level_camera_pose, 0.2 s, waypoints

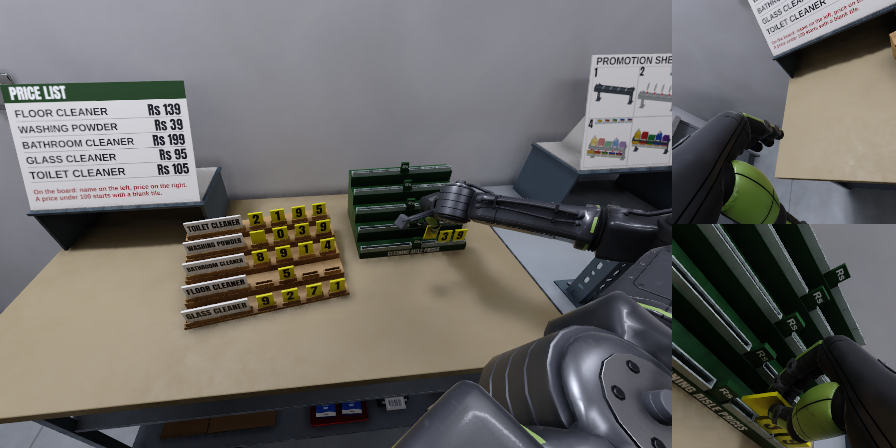R 258 474 551, 32 93 17, -14 -14 98, 1, tips 15 38 124, 24 53 125, 6 54 126, -10 42 56, -22 42 51. L -475 234 101, 0 100 0, 59 0 -81, 96, tips 15 12 123, 21 -106 124, 4 -106 125, -13 -107 122, -28 -104 102. Base. Head -36 40. Camera 569, 0 64 77, 100 0 0
R565618388532593517486486598001t500500500i500500500m500500500r500500500l500500500 L381558275500600500559500419096t500500500i500500500m500500500r500500500l500500500 B500500500 E500500

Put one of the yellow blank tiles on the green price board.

R565620388532593517486486598000t502511496i498495498m499494497r500501500 E502500
